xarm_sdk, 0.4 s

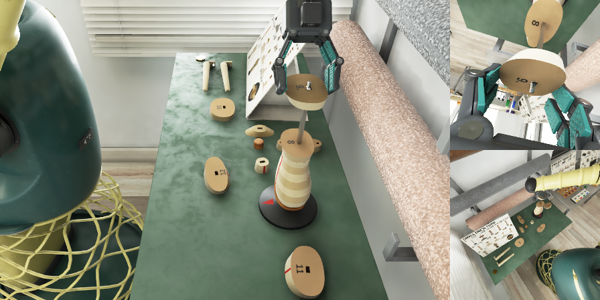R 695 -11 343, 16 -66 -73, 97 23 0, 77. Base. Camera 678 -607 698, -16 73 -66, 98 22 1
arm.set_servo_cartesian([695.2, -10.9, 343.2, -180.0, 42.9, 103.2])
arm.set_gripper_position(584)
base.move(0.0, 0.0, 0.0)

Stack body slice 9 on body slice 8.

arm.set_servo_cartesian([695.1, -10.2, 331.9, -180.1, 42.9, 103.2])
arm.set_gripper_position(471)
base.move(0.0, 0.1, 0.0)
